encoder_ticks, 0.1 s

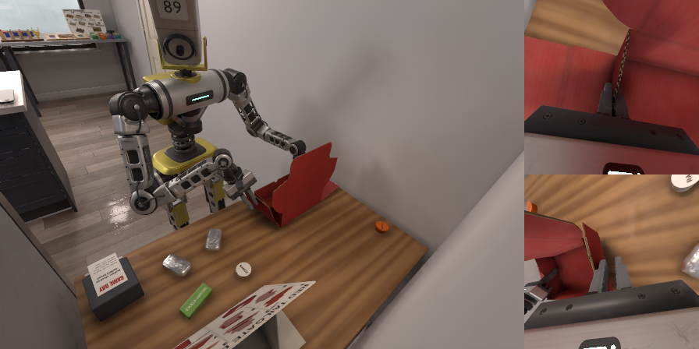R joints 21 16 -47 121 13 -92 69, 403 -18 928, 48 25 -84, -15 -92 -36, 14. L joints -1 30 -4 102 30 -64 1, 467 316 828, 55 -8 -83, -15 -99 0, 3. Torso joints 484. Base. Camera 806 -518 1567, -47 63 -61, 76 65 8
2286,2226,1508,3422,2196,1002,2837,14,2042,2394,2002,3208,2390,1320,2060,3,484,0,0,2048

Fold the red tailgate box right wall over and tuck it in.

2238,2304,1549,3429,2258,1109,2816,0,2038,2394,2000,3199,2395,1332,2051,0,485,0,0,2048
